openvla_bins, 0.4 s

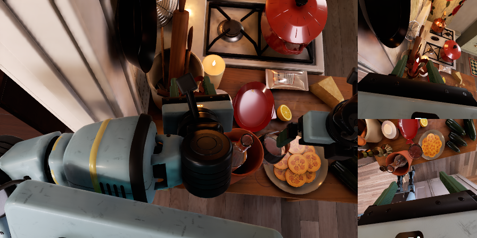R 257 48 600, -2 30 95, 100 9 -1, 110. L 22 -65 588, -7 -60 80, 100 -6 4, 50. Camera 1923, 2 -30 -95

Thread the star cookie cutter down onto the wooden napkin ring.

128 128 128 128 128 128 255 127 120 149 128 128 128 104
